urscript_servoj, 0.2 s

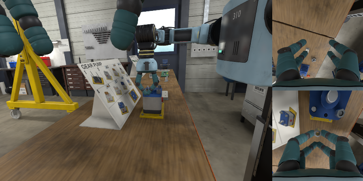R joints 94 31 -94 115 -88 86 75, 383 -52 140, 0 1 -100, -99 -15 0, 11, tips 18 -13 130, 19 14 130, -19 4 130, -19 -7 130. L joints 120 80 -90 110 -75 115 -131, 380 376 310, 0 0 -100, -96 -27 0, 57, tips 18 37 131, 19 -36 131, -19 -37 131, -19 37 131. Torso joints 752. Base. Camera 311 475 294, 21 -94 -27, -98 -21 -5
servoj([1.6382, 0.5460, -1.6345, 2.0105, -1.5351, 1.5083, 1.3146]) # right
rq_move(230) # right
set_thumb([0.018, -0.013, 0.130]) # right
set_index([0.019, 0.014, 0.130]) # right
set_middle([-0.019, 0.004, 0.130]) # right
set_ring([-0.019, -0.007, 0.130]) # right
servoj([2.0872, 1.4035, -1.5784, 1.9248, -1.3003, 2.0069, -2.2854]) # left
rq_move(125) # left
set_thumb([0.018, 0.037, 0.131]) # left
set_index([0.019, -0.036, 0.131]) # left
set_middle([-0.019, -0.037, 0.131]) # left
set_ring([-0.019, 0.037, 0.131]) # left
set_torso([0.752])
set_base([0.000, 0.000, 0.0000])

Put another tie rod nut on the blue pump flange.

servoj([1.6796, 0.6689, -1.6111, 1.9998, -1.4820, 1.5570, 1.5217]) # right
rq_move(255) # right
set_thumb([0.018, -0.001, 0.125]) # right
set_index([0.019, -0.006, 0.121]) # right
set_middle([-0.019, -0.014, 0.119]) # right
set_ring([-0.019, 0.012, 0.119]) # right
servoj([2.0859, 1.4053, -1.5796, 1.9255, -1.3027, 2.0055, -2.2874]) # left
rq_move(122) # left
set_index([0.019, -0.037, 0.131]) # left
set_torso([0.753])
set_base([0.000, 0.000, 0.0002])
